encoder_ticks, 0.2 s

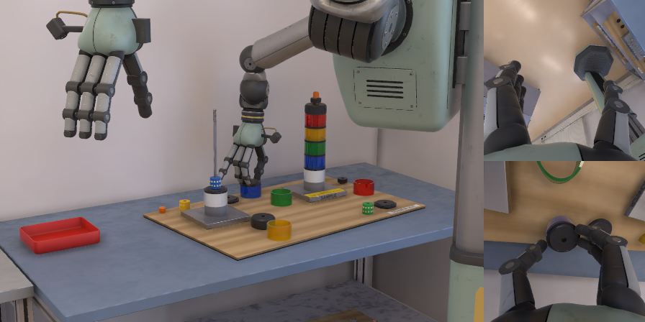R joints 83 54 -115 57 -59 19 23, 559 -519 57, 2 12 -99, 26 96 12, 47, tips 0 -38 145, 23 26 147, 0 27 146, -23 92 138. L joints 14 130 -6 127 -72 37 -144, 338 446 406, 0 0 -100, 0 -100 0, 126, tips 0 76 145, 23 -74 147, 0 -74 147, -23 -74 147. Torso joints 795. Base. Camera -246 1357 608, 39 -89 -24, -92 -40 0
2991,2664,742,2696,1375,2262,2304,47,0,-38,145,23,26,147,0,27,146,-23,92,138,2207,3525,1984,3496,1225,2464,411,126,0,76,145,23,-74,147,0,-74,147,-23,-74,147,795,0,0,2048

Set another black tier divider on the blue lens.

2991,2673,745,2712,1381,2249,2309,70,0,-48,145,23,45,146,0,45,146,-23,98,133,2208,3525,1984,3497,1225,2465,411,126,0,76,145,23,-74,147,0,-74,147,-23,-74,147,795,0,0,2048
